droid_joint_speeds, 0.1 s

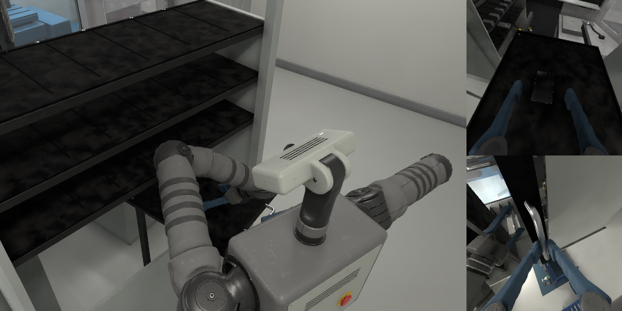R joints 49 89 -105 138 72 23 63, 336 -184 912, 58 77 -29, -31 -12 -94, 11. L joints 107 -12 -118 102 -150 110 105, 504 -73 960, 69 27 -67, 38 -92 2, 96. Camera -303 462 1925, 62 -47 -62, -56 -83 6

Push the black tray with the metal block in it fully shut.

[0.08, -0.15, 0.11, -0.09, 0.31, -0.13, -0.08, 1.00, 0.20, 0.08, 0.45, 0.43, 0.12, 0.14, 0.14, 0.08]
